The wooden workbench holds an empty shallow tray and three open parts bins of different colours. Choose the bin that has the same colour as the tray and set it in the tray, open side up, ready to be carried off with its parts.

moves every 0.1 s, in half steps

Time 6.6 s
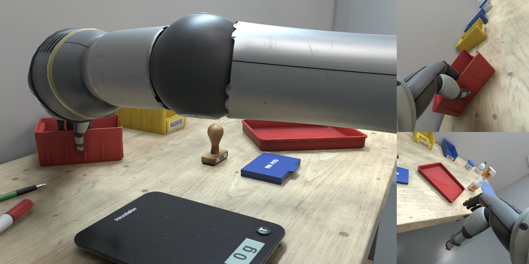C516 R604523423500600500475500597080t513490603i518589604m503589605r489590602l476588586e680494436 L444556429489596527504527404001t513470605i518455606m504457605r490456602l476455592e501509340

Lt502482492i499509495m500503497r500504500
L500502500t504467481i498517490m500507495
Lt506461473i498522487m501510495
Lt505465475i498524486r501507496
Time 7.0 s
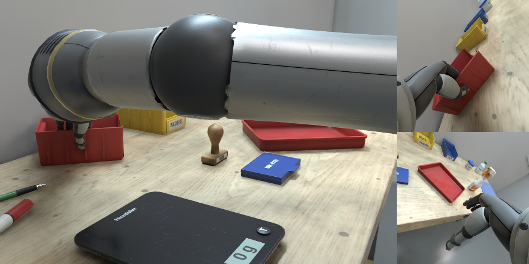C516 R604524423500600500475500597080t513490603i518589604m503589605r489590602l476588586e680494436 L444556429489596527504527404000t514465603i519455605m504457604r489458603l476458592e501509340

Lt504466477i497525486m501511494r502508496l500501500
Lm497512493
L500488500
L500470500i498526485m502510494r500504498
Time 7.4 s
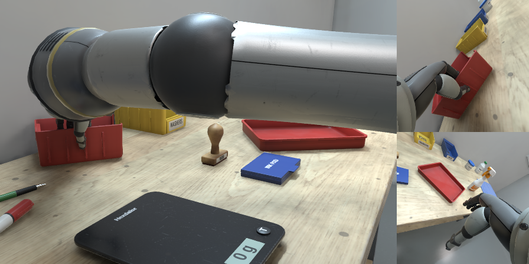C516 R604524423500600500475500597080t513490603i518589604m503589605r489590602l476588586e680494436 L444556429489596526504527404000t515464603i518454605m505458604r491461602l476458592e501508340

L502446501
L502426501500500500500
L503412500
L500410500
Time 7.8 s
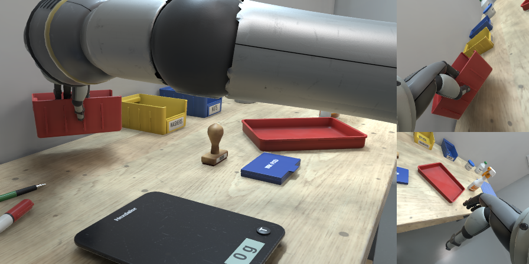C516 R604523423500600500475500597080t513490603i518589604m503589605r489590602l476588586e680494436 L445539429489596526504526404000t516465603i517454605m502459603r490462601l476459592e501503339

L500426500
L500448500t501466477r501504498
L498470499
hold
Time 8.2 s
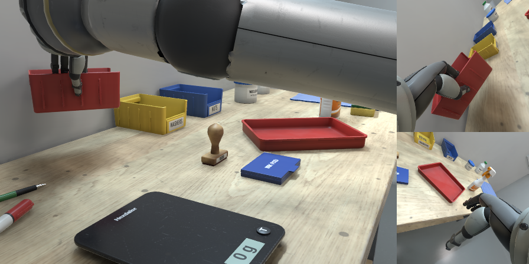C516 R604524423500600500475500597080t513490603i518589604m503589605r489590602l476588586e680494436 L444530429489596526504526404000t515465603i517454605m502459603r490462602l476459592e502499340

L502496501
hold
hold
L509498501t501467478m503510494
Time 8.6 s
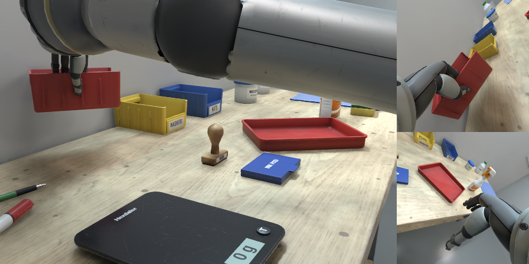C516 R604524423500600500475500597080t513490603i518589604m503589605r489590602l476588586e680494436 L445530430489596526504526404000t515465603i517454605m502459603r490462602l476459592e502499341

L525498506502502501500
L543498511
L560496516503504500500
L578496521503504500500t500467478i498526484m502511493r501503498
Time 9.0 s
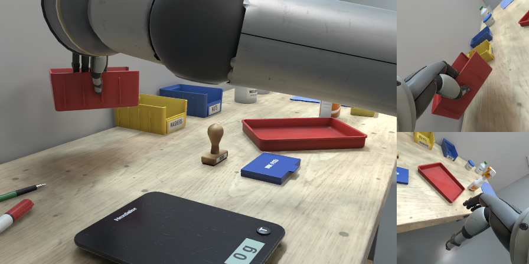C516 R604524423500600500475500597080t513490603i518589604m503589605r489590602l476588586e680494436 L453530432489596527502527404000t515465603i517454605m502459604r490462601l476459592e502499335

L593498525502506501500
L601498528502506501500
L605498528503508500500
L605498528503508500500
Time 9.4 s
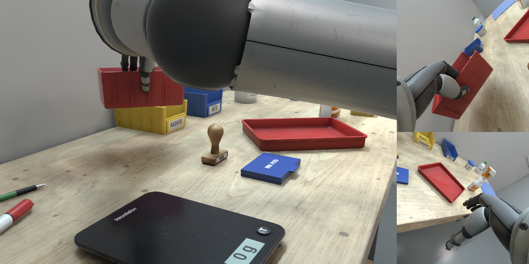C516 R604524423500600500475500597080t513490603i518589604m503589605r489590602l476588586e680494436 L477530438491596528497528404000t515465603i518455605m504458604r490462601l476459592e501500330

L605498528503508500500
L605496528503508500500t499467478m500510493
L605498528503510500500
L605498528503510500500
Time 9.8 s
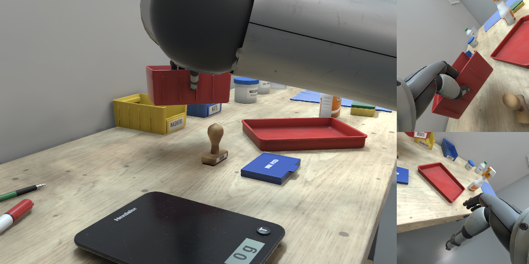C516 R604524423500600500475500597080t513490603i518589604m503589605r489590602l476588586e680494436 L500530444493595530491529405000t515465603i518455605m504458604r490461601l476459592e502497331

L605498528503510500500
L605498528503510500500
L605498528503508500500t498467479i498526485m500511493
L605498528503508500500e514466542
